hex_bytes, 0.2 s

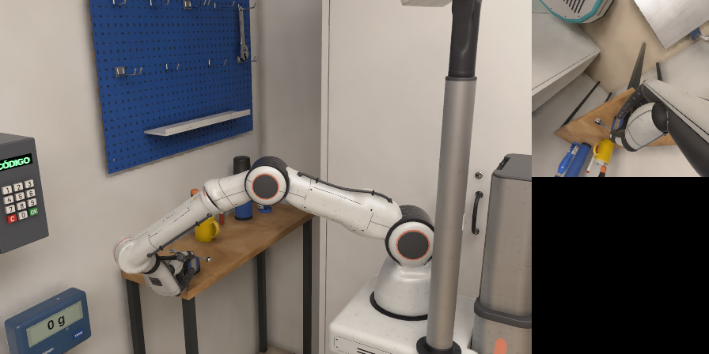R -249 690 1430, 35 4 93, -2 100 -3, 14, tips 21 41 177, 21 92 178, 9 62 106, -14 57 94, -30 55 84. Camera 762, -1 28 96, 100 2 0

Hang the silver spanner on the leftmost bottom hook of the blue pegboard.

7FD8148C3800800800E53800800800800800800800800800800800800800800800
